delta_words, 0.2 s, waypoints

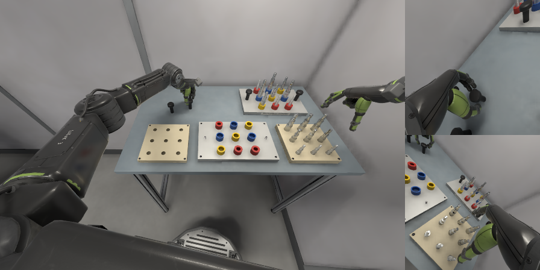R 471 358 379, 0 100 0, -25 0 97, 96, tips 15 -12 123, 24 105 124, 6 106 125, -10 40 66, -22 39 60. L -69 489 638, 0 100 1, -33 1 -95, 39, tips 15 -19 124, 24 -73 125, 6 -73 125, -10 -40 66, -22 -39 59. Base. Camera 550, 0 77 63, 100 0 0

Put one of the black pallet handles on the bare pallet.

R right 0t500500500i499500500m500500500r500500500l500500500 L down 3 close 7t500496500i500504500m500505500r500501500l501499500 B500500500
